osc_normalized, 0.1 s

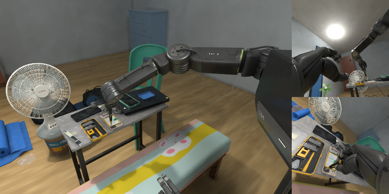R 677 -265 105, -1 -8 -100, 47 -88 7, 6, tips 12 30 104, 19 48 105, 5 49 104, -9 36 47, -18 35 42. L 399 81 110, 54 -82 -19, -42 -7 -90, 40, tips 13 -13 104, 20 -66 105, 5 -66 105, -9 -34 56, -18 -33 50. Camera 416 414 602, 11 -86 -50, -99 -12 0

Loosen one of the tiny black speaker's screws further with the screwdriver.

[-0.001, -0.001, -0.011, 0.000, 0.000, 0.000, 1.00, 0.000, 0.000, 0.000, 0.000, 0.000, 0.000, 0.000, 0.000, 0.000, 0.000, 0.000, 0.000, 0.000, 0.000, 0.000, 0.000, 0.000, 0.000, 0.000, 0.000, 0.000, 0.00, 0.000, 0.000, 0.000, 0.000, 0.000, 0.000, 0.000, 0.000, 0.000, 0.000, 0.000, 0.000, 0.000, 0.000, 0.000]
